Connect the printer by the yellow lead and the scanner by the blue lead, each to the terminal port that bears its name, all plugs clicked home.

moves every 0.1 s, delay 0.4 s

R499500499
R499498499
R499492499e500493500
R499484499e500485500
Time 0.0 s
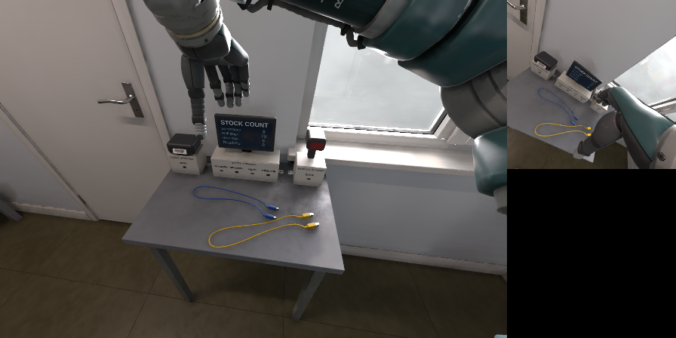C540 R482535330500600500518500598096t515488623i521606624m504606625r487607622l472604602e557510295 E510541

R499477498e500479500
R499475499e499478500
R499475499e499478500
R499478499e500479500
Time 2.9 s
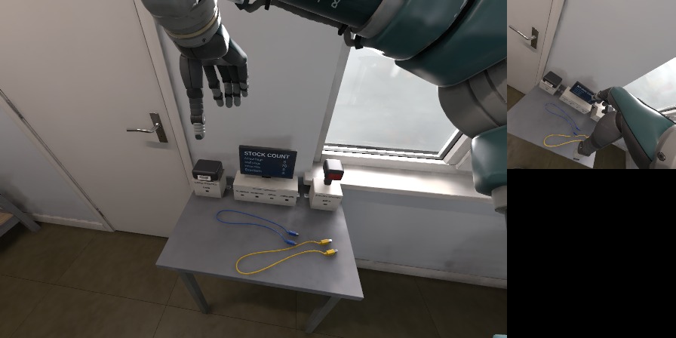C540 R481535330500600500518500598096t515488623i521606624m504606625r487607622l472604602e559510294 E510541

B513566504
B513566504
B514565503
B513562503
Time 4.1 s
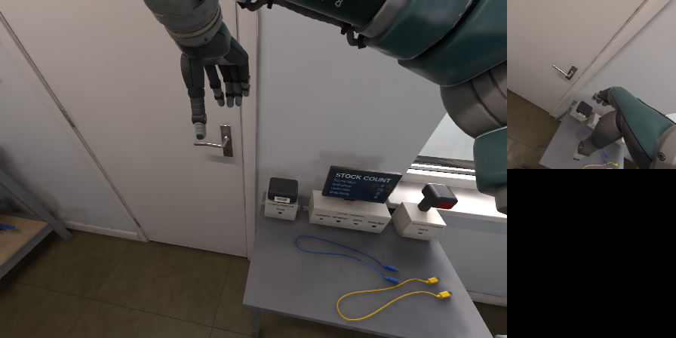C540 R482535330500600500518500598096t515488623i521606624m504606625r487607622l472604602e560510293 E511541

B501508500
hold
hold
hold
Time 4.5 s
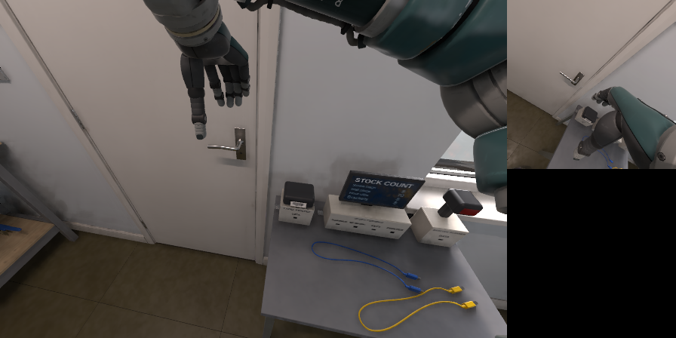C540 R482535330500600500518500598096t515488623i521606624m504606625r487607622l472604602e558510294 E511541

hold
hold
hold
hold
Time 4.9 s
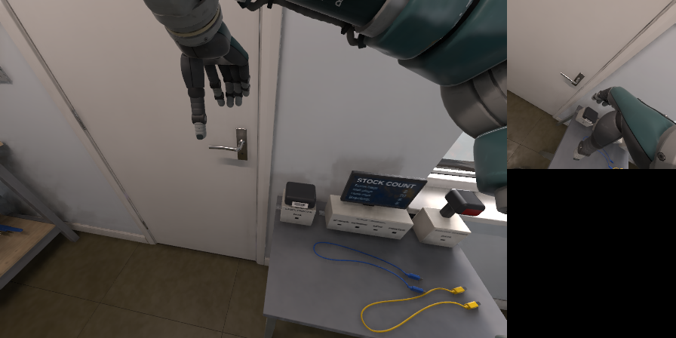C540 R482535330500600500518500598096t515488623i521606624m504606625r487607622l472604602e557510295 E510541

hold
E497501
E480505
E450513
E416522
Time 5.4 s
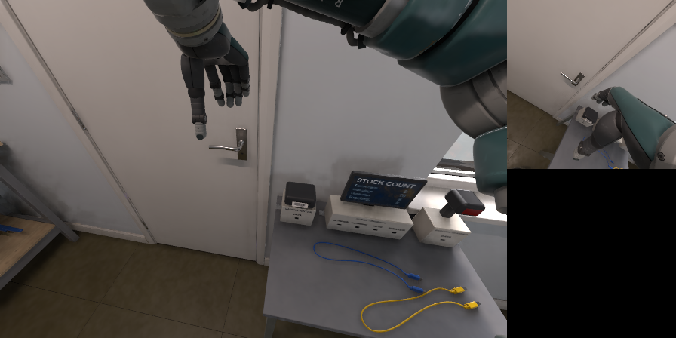C540 R482535330500600500518500598096t515488623i521606624m504606625r487607622l472604602e557510295 E510541

E389529
E377532
E383531
E406525
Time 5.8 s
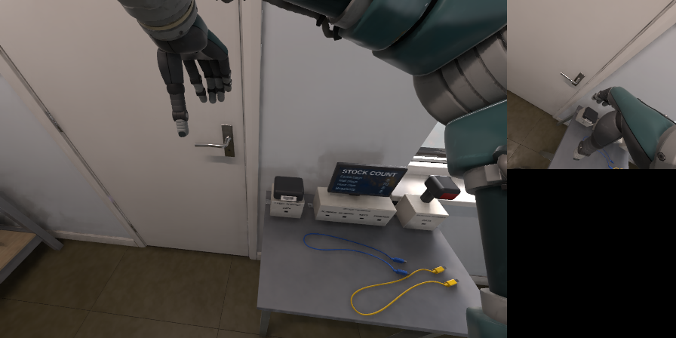C542 R471535328500600500507500600096t515488623i521606624m504606625r487607622l472604602e549509301 E504542

E441515
hold
hold
hold
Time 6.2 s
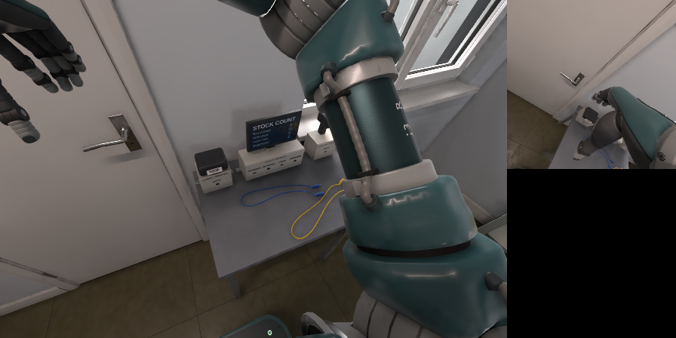C550 R428532305500600500458500591096t515488623i521606624m504606625r487607622l472604602e510507318 E476550

hold
hold
hold
hold
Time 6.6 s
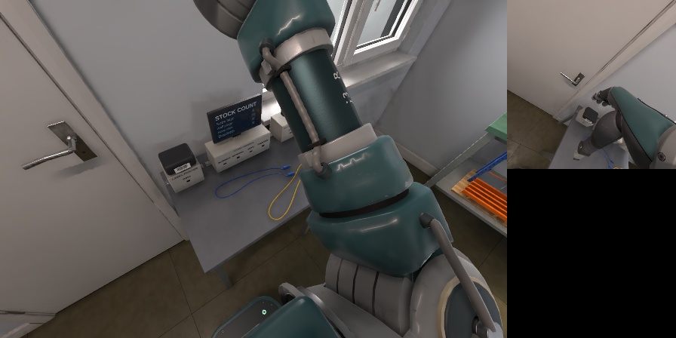C552 R418532294500600500445500584096t515488623i521606624m504606625r487607622l472604602e497506320 E467552

Ri499500500m500493500r500499500
Ri497500500m500467494r500480501l501492504
Ri495500500m501445473r501448487l503463506
Ri495500500m502450457r502438457l507439486
Rm502473461r502459447l506447460
Rl504474456
Rm500498493r501499488
Rm500500495r501500498
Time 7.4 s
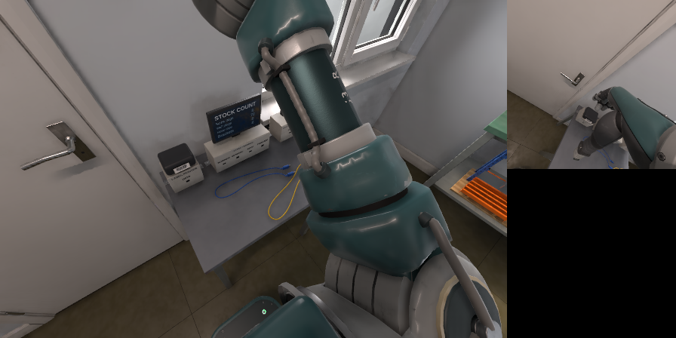C552 R418532294500600500445500584085t515488623i518605624m504570617r488581621l473591608e497506320 E467552

Rr500500498l501500498
Rr500501497l501500498
R499501498499500500500r500500498l500501497
R498503497497500501500r500500498
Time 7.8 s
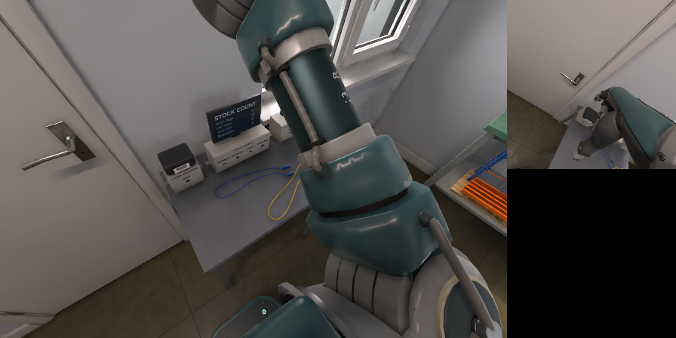C552 R418532294500600500445500584072t515488623i515605624m506543578r490540569l478538565e497506320 E467552

R497505495495499502500
R496508494492498503500
R495510492489499504500
R494512490487499504500
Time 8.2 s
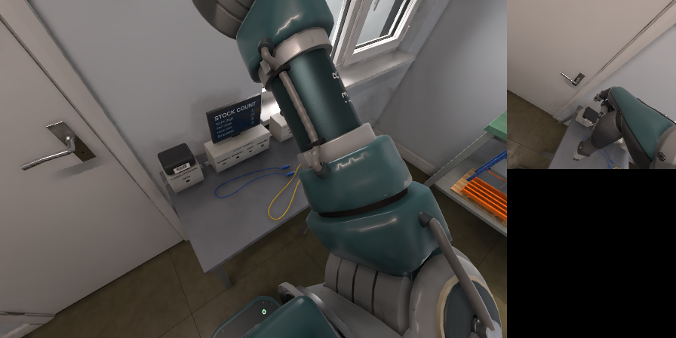C552 R418532294500600499445501584072t515488623i515605624m506544575r490540567l479538561e497506320 E467552

R493513488484499505500e502518512
R493513486481499506500e504522514
R493513484478500507500e504526515
R493512483475500507500e504531516
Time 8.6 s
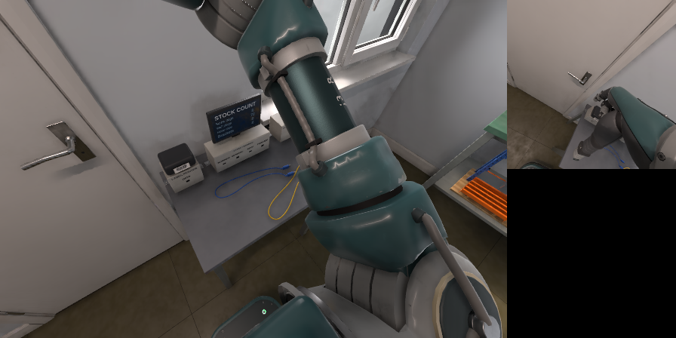C552 R416535291496599488444508582072t515488623i515605624m506544575r490540566l479539560e497511323 E467552

R494509482472501507500e506534516
R495507482470502507500e507538516
R496504483467503507500e508542515
R497500484464505506500e511544514
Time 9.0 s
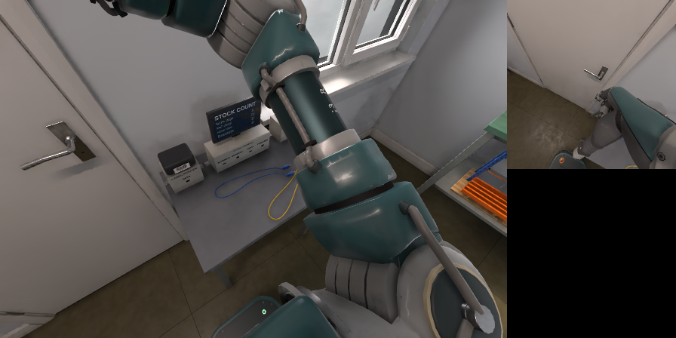C552 R413540285488592462442525577072t515488623i515605624m506544575r490540566l479539560e498519328 E467552

R498496488462506505500e513547512
R500492493460507505500e514548509
R501489499458508504500e518551507
R503487506456509502500e520552504
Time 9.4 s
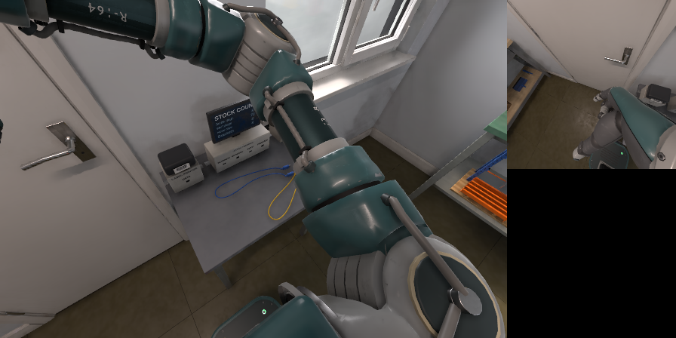C552 R411542277479565427440550562072t515488623i515605624m506544575r490540566l479539560e501535334 E467552

R505486513454510501500e524552501
R506487522453510500500e525553497
R508488531452511500500e528552493
R510493540451511499500e532551490
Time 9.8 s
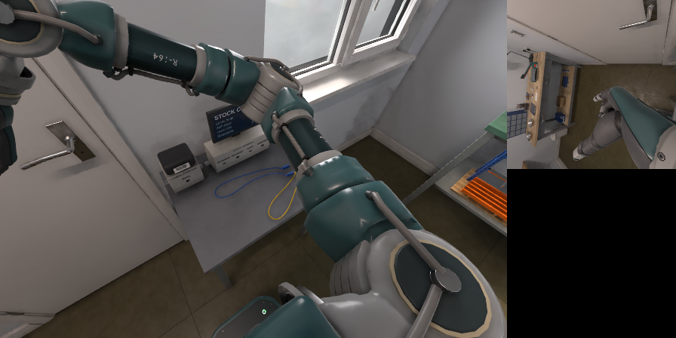C552 R410537273467513407441574531072t515488623i515605624m506544575r490540566l479539560e507554339 E467552

R513499547450511498500e534550486
R516506553450511498500
R519514557450511498500
R522523561450512497500
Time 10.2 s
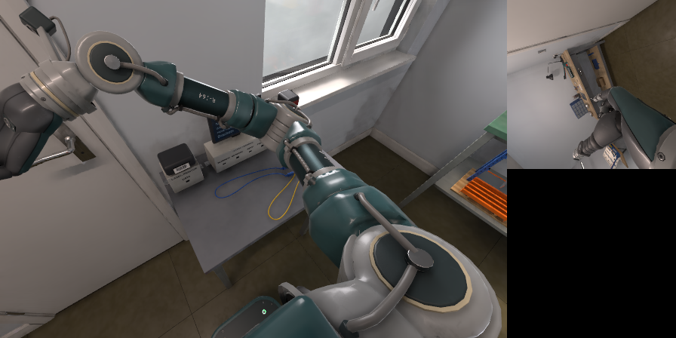C552 R412529283453452426442580485072t515488623i515605624m506544575r490540566l479539560e518576338 E467552

R525531562450512497500
R529539559451513498500
R533547556452513499500
R537554551454514499500
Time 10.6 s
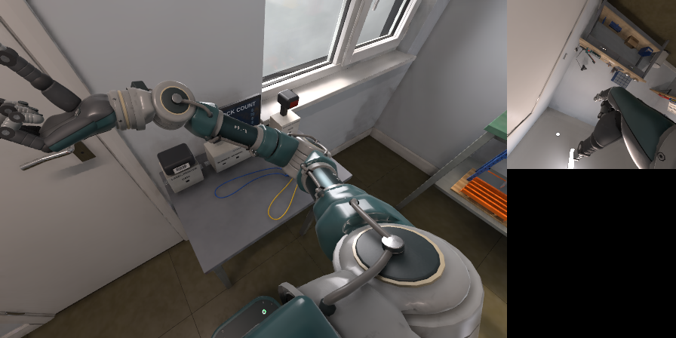C552 R418530308443420484438555444072t515488623i515605624m506544575r490540566l479539560e533595331 E467552

R540559545455514500500
R543562539457515500500e538512468
R546565532459517500500e539505471
R550565526461519500500
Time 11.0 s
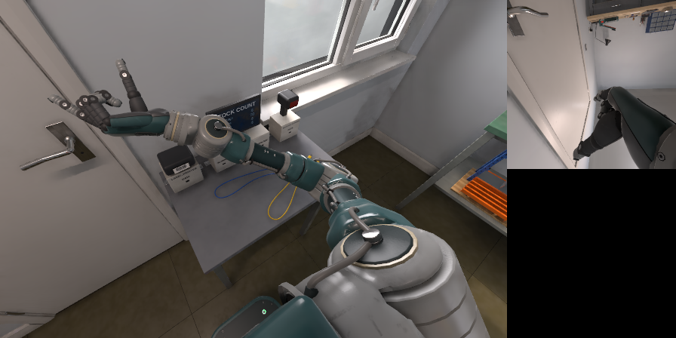C552 R430546337443435550428510431072t515488623i515605624m506544575r490540566l479539560e550607320 E467552

R553565520462520500500e535498472
R556562514465521500500e534493475
R559559509467523500500e532490478
R561555505470525500500e529488480
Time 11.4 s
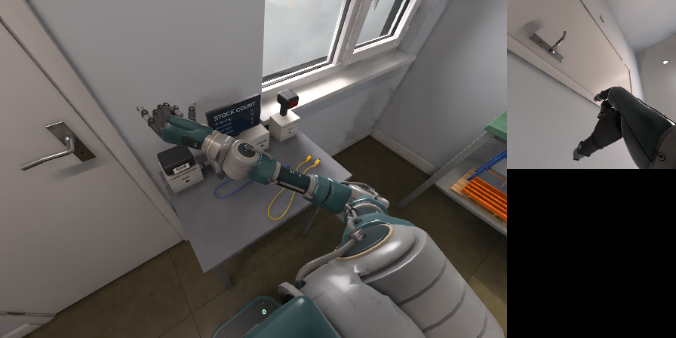C552 R449575357458482589415473455072t515488623i515605624m506544575r490540566l479539560e567612307 E467552

R562549501474526500500e526486482
R561543497477526500500e524485485
R558536493480525499500e521485488
R554529490483524498500e518485490
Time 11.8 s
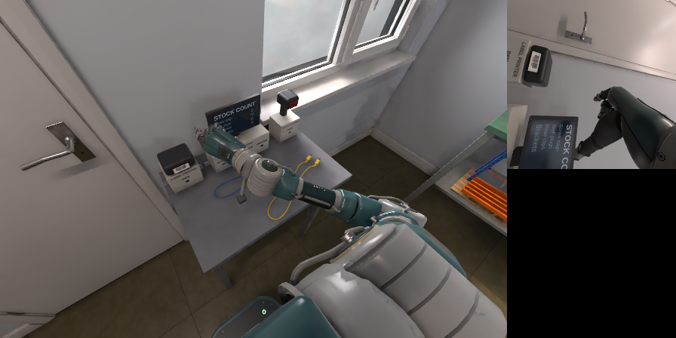C552 R474604364486532594408460500072t515488623i515605624m506544575r490540566l479539560e581609297 E467552

R550524489486523498500e515486492
R545519488489521498500e513486494
R540515487491519497500e511488495
R535511487493517497500e509489496
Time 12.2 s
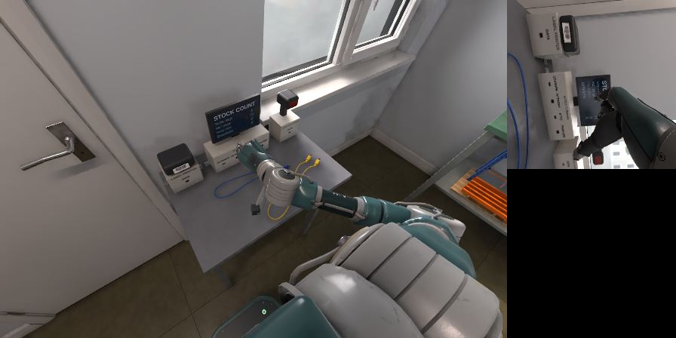C552 R501624363518562576417468546072t515488623i515605624m506544575r490540566l479539560e592603290 E467552

R530508489494514498500e508489497
R524505490495512498500e507491498
R519503491497510498500e505493499
R514502493498508498500e504494499
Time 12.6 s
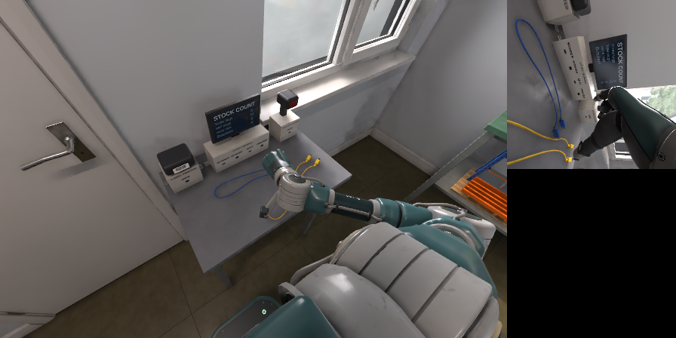C552 R522633358540574555435481573072t515488623i515605624m506544575r490540566l479539560e598597287 E467552

R510501495498505498500
R505501497499503499500
hold
hold
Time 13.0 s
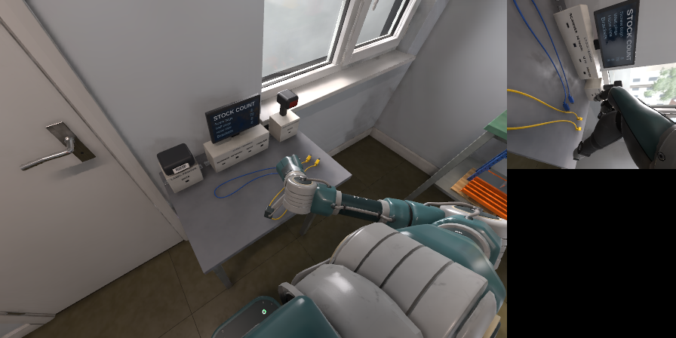C552 R534636353550576541449488585072t515488623i515605624m506544575r490540566l479539560e600593286 E467552

R499499499
hold
hold
Re500503496
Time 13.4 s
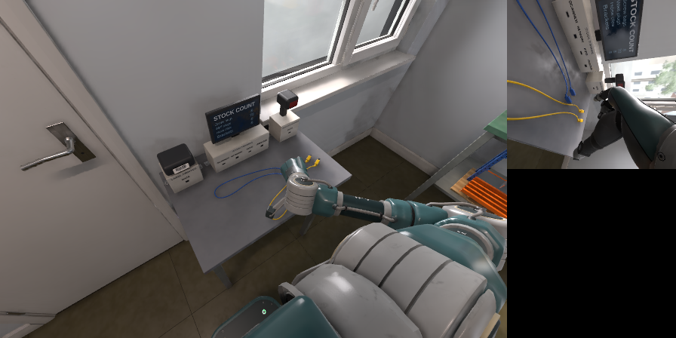C552 R537637352553576537453490588072t515488623i515605624m506544575r490540566l479539560e601593285 E467552

Re497516485
Re492527474
Re488531469
Re485531469
Re482531470
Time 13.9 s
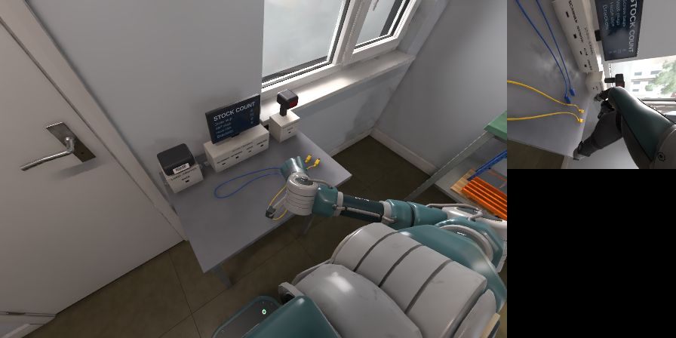C552 R537637352553576537453490588072t515488623i515605624m506544575r490540566l479539560e601593285 E467552

Re479530470
Re476528471
Re473527472
Re470525473
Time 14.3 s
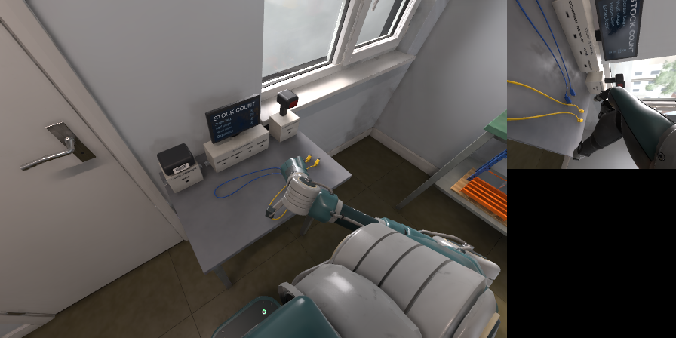C552 R537637352553576537453490588072t515488623i515605624m506544575r490540566l479539560e596606273 E467552

Re468524475
R500500500t500501501i500494502e468521478
R504502507499497501500t500507502i500487502e484510490
R509503517498494503500t500512501i500484501
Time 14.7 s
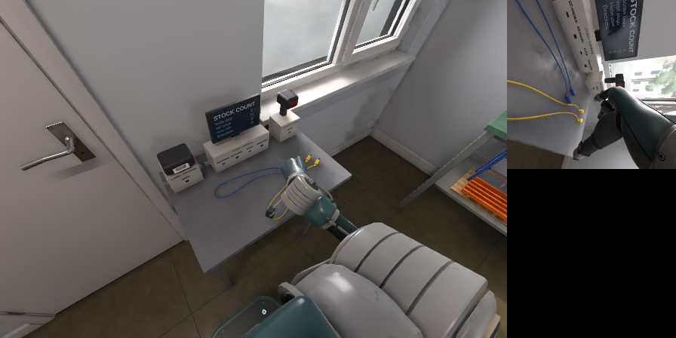C552 R537637352553576537453490588072t515488623i515605624m506544575r490540566l479539560e585618261 E467552

R516506529496490505500t500512501i500488500
R521508538493487508500t500510500i500491500
R524510544493485509500t500510500i500489500
R525512546493485509500t500511500i500489500
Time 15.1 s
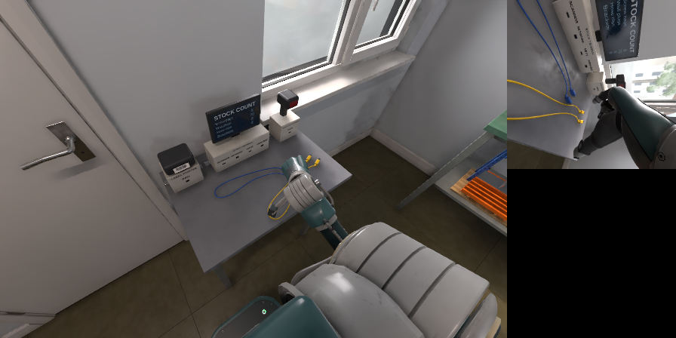C552 R539637354551577537451490587063t515492624i515595626m506544575r490540566l479539560e574626254 E467552

R524514546493485510500t500510500i500489500
R522514546493485510500t500509500i500488500e525460543
R522515544493485509500t500509500i500494500e513467544
R522514542493486509500t500509500i500494500e500478544
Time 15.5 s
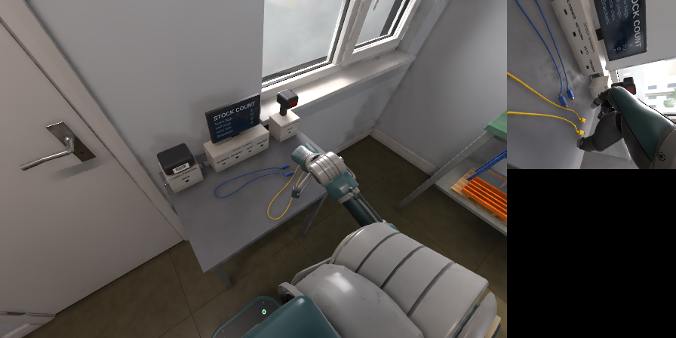C552 R547642371536585538436492577041t515506625i515581626m506544575r490540566l479539560e586617264 E467552

R518512533495488508500t500510500
R512508521496491506500t500504499i500492498m500500499l500500499
R506504509498494504500i500498500m500500499
Rt500502500i500499500m500499500
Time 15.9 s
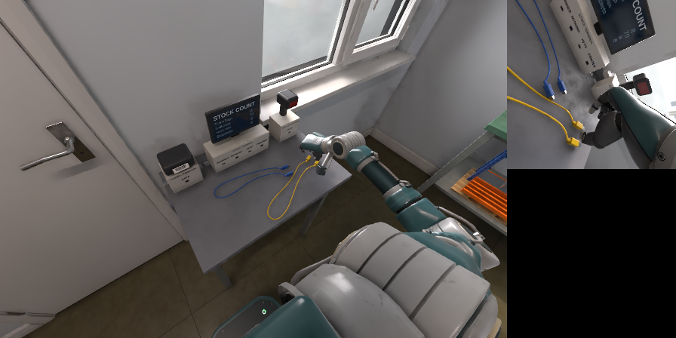C552 R555649390516593533422491562024t515518625i515569626m506544574r490540566l479539560e596602281 E467552

Rt501511498i501492498m500500499r500500499l501500499
Rt500500501i500501500m500500501r500500501l501500500
Rt500500501r500500501
Rt499497501l500500501
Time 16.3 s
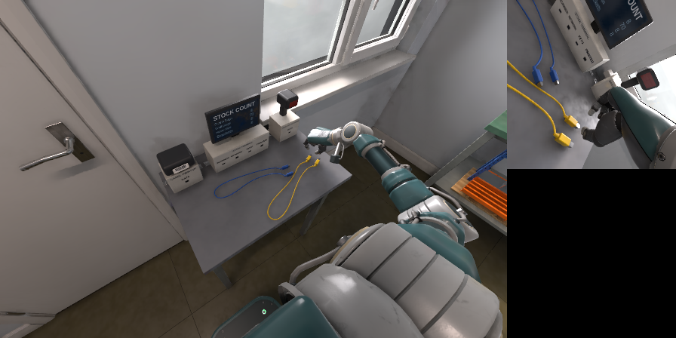C552 R560652398504595530416487553015t515524624i515565625m506544574r490540566l478539559e593599293 E467552

hold
R499499497
hold
hold
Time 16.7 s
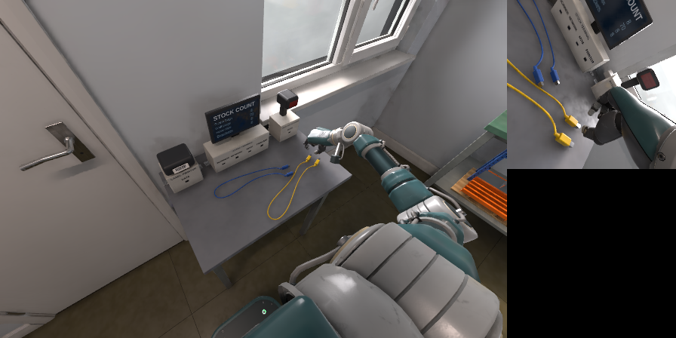C552 R560652398504595530416487553012t515527625i516565625m506543575r490540566l479539559e592599293 E467552

hold
R498504496506500496500
R496510493511499492500
R496515491513499491500
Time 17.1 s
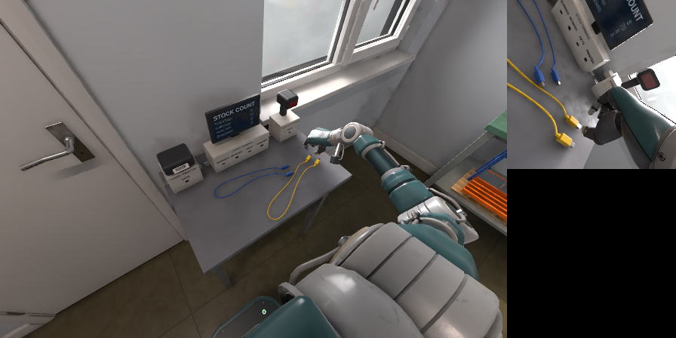C552 R559652397505595530416487553012t515527625i516565625m506543575r490540566l479539560e593599292 E467552

R497517492514499491500
R497518493514499491500
R497516495513499491500
R497512497511499492500
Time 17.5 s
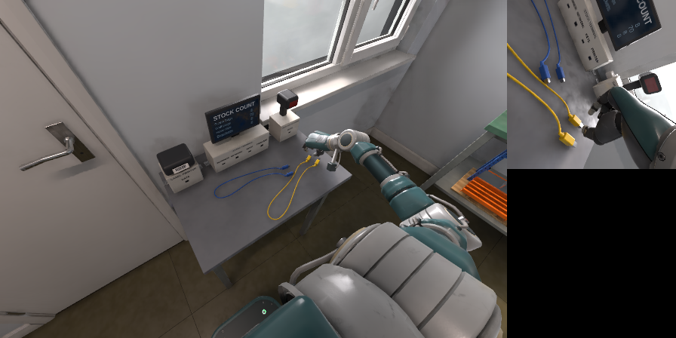C552 R559655396511591539415488551013t515527625i516566625m506543575r490540566l479539560e593601289 E467552

R498508498508500494500
R499503498504500497500
Rt501500500
R499500499
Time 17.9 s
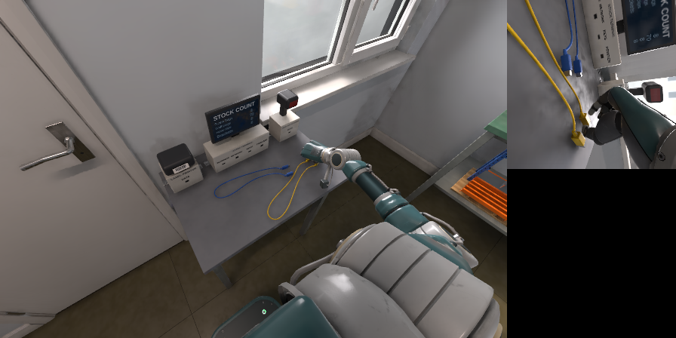C552 R558662395521580556413490548013t515527625i516566625m506543575r490540566l479539560e592607282 E467552

R499500499t501504500i500497500
Rt501506500i500495500
Ri500495500
Rt501505500i500495500
Rt501505500i500495500
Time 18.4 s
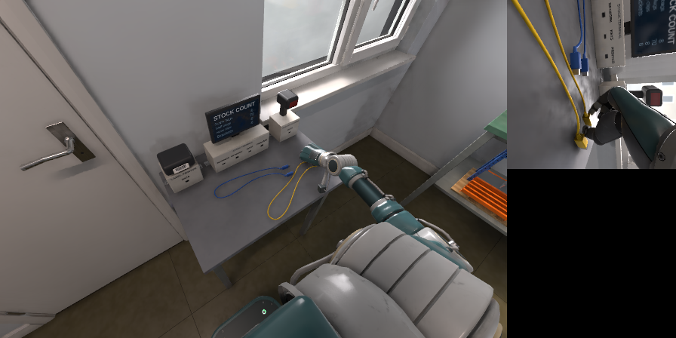C552 R558663395524576560412491547012t514528624i516566625m506543575r490540566l479539560e590610279 E467552

Rt501505500i501494500
Rt501506498i501494498m500500499r500500499
Rt503517494i503484493m500500497r500500497l500500498
Rt503520492i504480491l501500497
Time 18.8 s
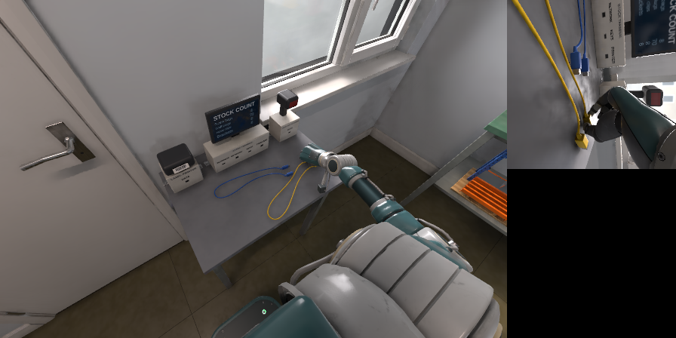C552 R558664395524576560412491547004t514533625i516560626m506543575r490540566l479539560e590610279 E467552

Rt502513496i502488496m500500497r500500497
Rt502512496m500500497r500500497l501501497
Rt503514495i500486494m500500497r500500497
Rt503512496i501488495m500500497r500500497l500500498
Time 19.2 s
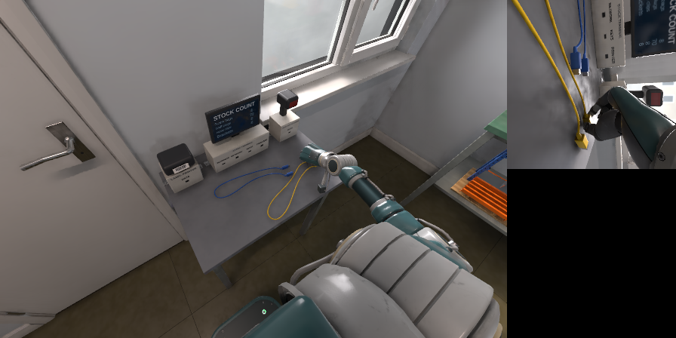C552 R558664395524576560412491547001t514535625i516558625m506544573r490540565l479539559e590610279 E467552

Rm500500497r500500497l500500498
Rm500500497l500500498
R499498499m500500497r500501497l500501498
R498493498
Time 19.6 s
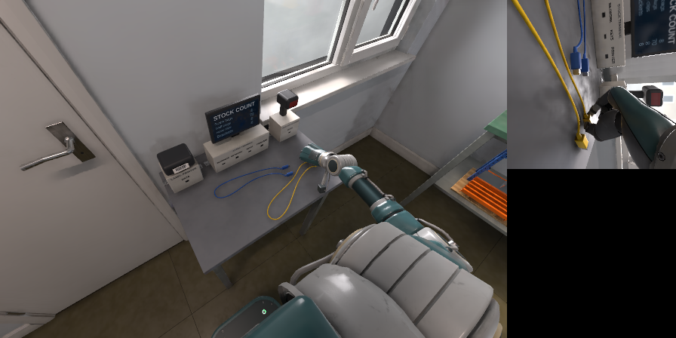C552 R558664395524576560412490547000t514535624i517558625m506544570r490540561l479540555e590610279 E467552

R494487496501498498500m500500497l500501498
R485483491501495492500m500501498r499501499
R476482487500493487500
R469483484500491485500
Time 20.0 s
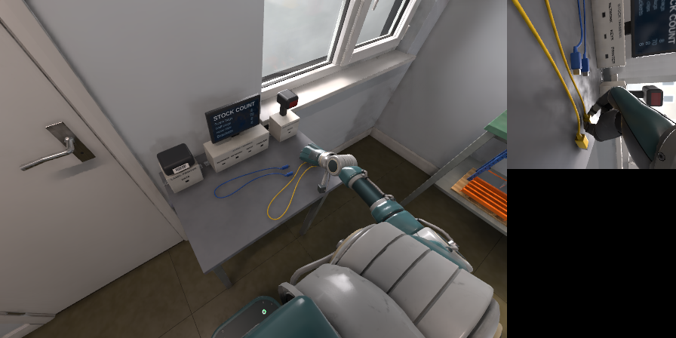C552 R558664395524576560412491547001t514535624i516558625m506544566r491540558l479540553e590610279 E467552

R465485483501490484500r500502499l500501500
R461488481501490483500
R456491479500490483500
R453493477500490483500e484512508
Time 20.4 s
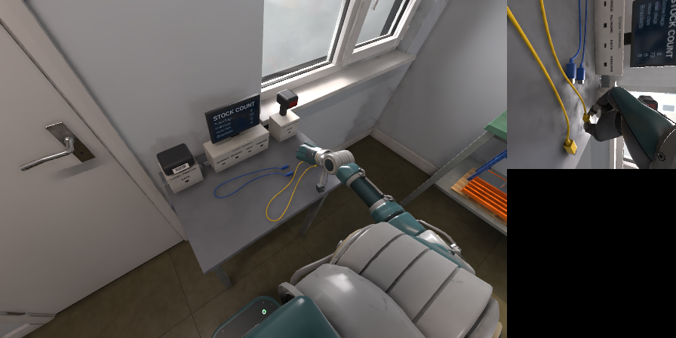C552 R553658392528573562409499542001t514535624i516558625m506545563r490541557l478541551e590610278 E467552

R452494476501490483500
R451496475501490483500
R451498474500490483500
R450498475500490483500
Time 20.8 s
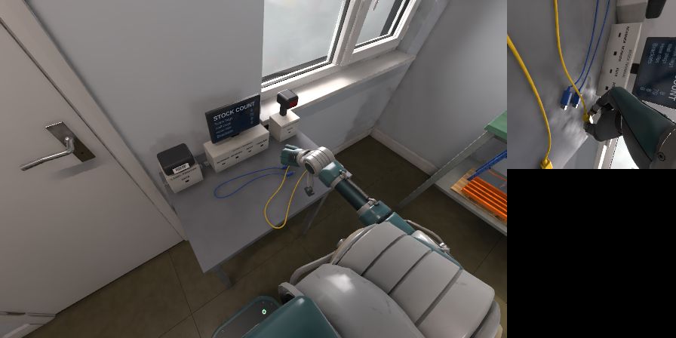C552 R537652385536565568407522528001t514535624i516558625m506545563r490543556l478542551e587613279 E467552

R449498476500490483500e465515516
R448499477500490483500e460516514
R448500476500490483500
R450500477500490483500
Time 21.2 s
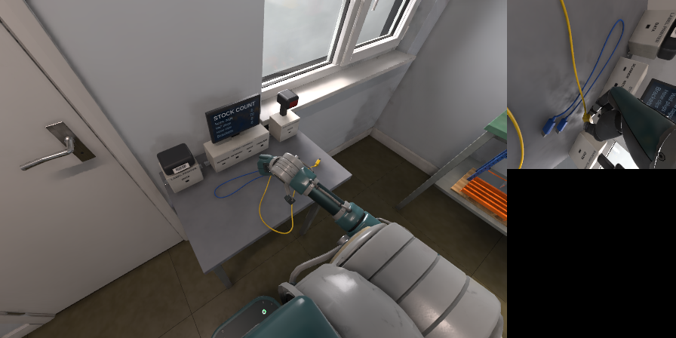C552 R517650375540554574412545515001t515535624i516558625m506545563r490543556l478542551e578619284 E467552

R452500477500490483500
R452501479501490484500t503514495i502488496
R452503480501490484500t503513496i502489497
R451504480500490483500i501489496
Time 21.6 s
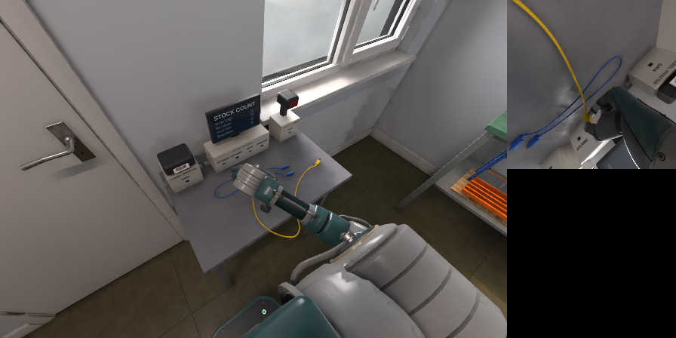C552 R495650365541543580425566503002t515535624i516558625m506545563r490543556l478542551e562625290 E467552

R451505480500490483500t503515495i502485495
R454506483500490483500t502517494i502482493
R457507487500490483500t502520492i503480492
R461507491500490484500t503523490i504478490
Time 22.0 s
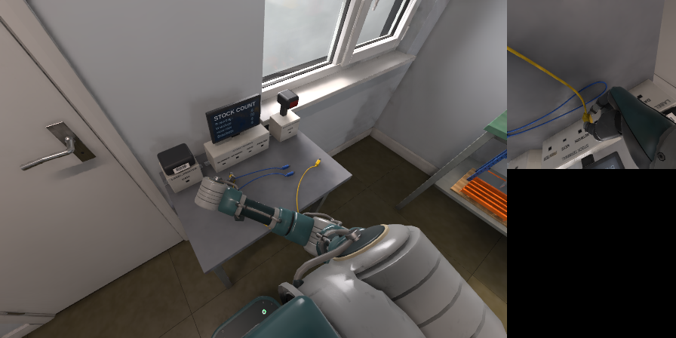C552 R475650357538532587444582494001t515536624i517558625m506545563r490543556l478542551e543628295 E467552

R464507495500490484500t504525489i505475488
R471507500500490484500t504526488i505474487
R477507503500491486500
R486506505500494491500
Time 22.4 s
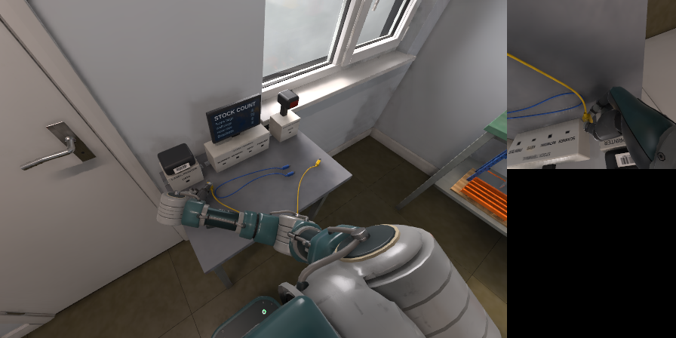C552 R455652350532523592468594488001t515536624i516558625m506545563r490543556l478542551e523627298 E467552

R492504504500497496500
R497502502t503523491i504477490m500500499
Rt502514495i502485494
Rt502511496i502489496
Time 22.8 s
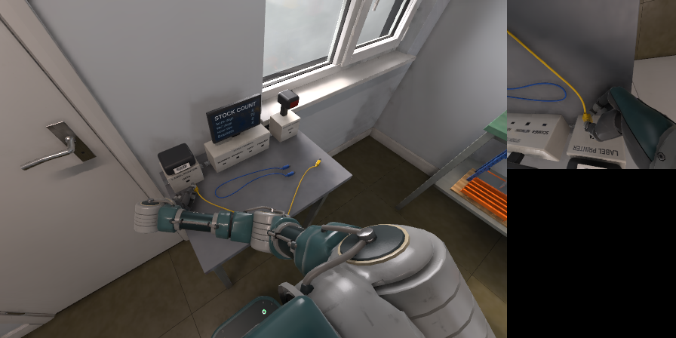C552 R442655350524515596493599486000t515536624i517558625m506545563r490543556l478542551e509623299 E467552

hold
hold
R497500501500498500500
R495500503499497500500
